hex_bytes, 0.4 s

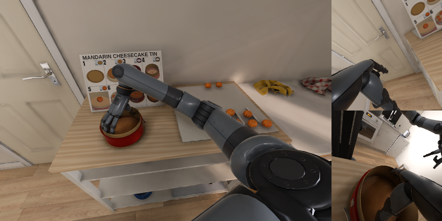R -191 457 413, 1 100 6, -53 6 -85, 96, tips 18 -17 119, 32 130 106, 6 131 108, -20 127 107. L -577 363 191, 0 100 0, 47 0 -88, 66, tips 17 11 123, 28 -100 125, 6 -44 75, -13 -40 67. Base. Head -28 43. Camera 516, 0 68 73, 100 0 0

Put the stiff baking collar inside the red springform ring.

7FC80A85F8008008000008008008008008008008008008008008008008008008008008008004E2800800800800800800800800800800800800800800800800800
